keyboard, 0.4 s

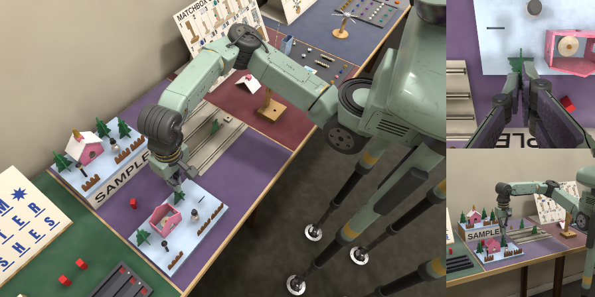R -125 710 390, 0 100 0, -62 0 -78, 2. Base. Camera 827, 0 82 58, 100 0 0

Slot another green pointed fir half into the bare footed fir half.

> f9 x2
